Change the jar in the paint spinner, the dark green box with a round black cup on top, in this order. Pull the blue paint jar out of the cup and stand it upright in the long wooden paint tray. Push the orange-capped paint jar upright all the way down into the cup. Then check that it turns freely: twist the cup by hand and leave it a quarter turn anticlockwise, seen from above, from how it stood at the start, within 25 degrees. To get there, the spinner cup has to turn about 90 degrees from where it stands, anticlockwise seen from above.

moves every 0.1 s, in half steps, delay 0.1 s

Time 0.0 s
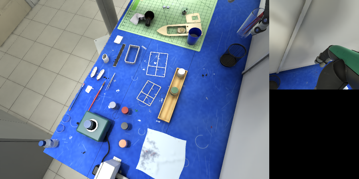C568 R578595349501600501535500407119t521486652i530630654m506630655

hold
R496500499t500503501i500498501m500499500
R491500496t500507502i500496501m500498500
R484502491500502500500t500502500i500499500m500499500
R477502486t500501500i500499500
R464502482500502500500t500498500m500498500
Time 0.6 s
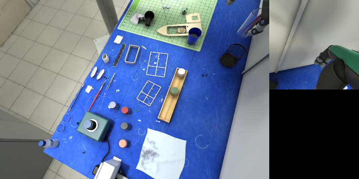C568 R575596347501600500535500406116t521491653i530627654m506629654

R453504476500504500500t500500501i500499500m500496500
R446506471500504500500i500499500m500497500
R439506468500506500500i500498500m500499500
R435504465500506500500t500502501i500498501m500499500
R430504462500506502500i500499500
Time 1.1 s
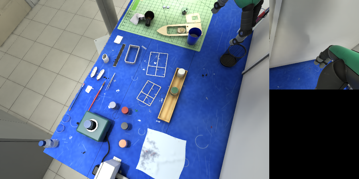C568 R561597340501600500531500405114t521491653i530624654m506626654

R428504460500506502500t500503500i500498500
R426508461500506500500t500507501i500495500m500498500
R424508461500506500500t499500500i500499500m500499500
R426506463500506502500t500507501i500495501m500496500
R424508463500506502500t500499499i500500499m500497500
